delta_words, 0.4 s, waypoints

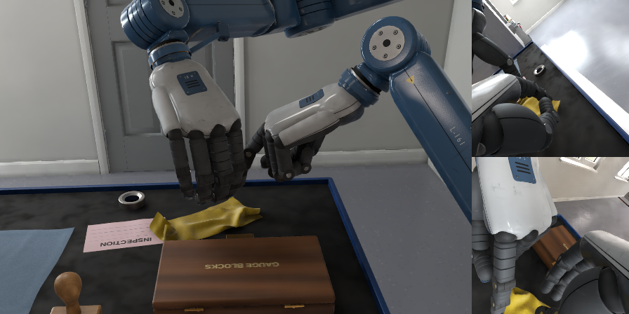R -38 377 701, 5 100 2, 48 -1 -88, 20, tips 21 46 176, 30 87 178, 6 87 178, -18 88 173, -39 91 155. L 84 410 737, -7 100 0, 100 7 -7, 0, tips 47 -111 134, 40 -155 173, 8 -57 90, -14 -54 83, -31 -53 77. Camera 453, -1 43 90, 100 2 0

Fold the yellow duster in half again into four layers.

R left 1 up 2 tipaway 0 open 3t500498500i500501500m500501500r500501500l500502500 L left 7 up 1 away 5 tipaway 0t500500500i500500500m500500500r501500500l500500500
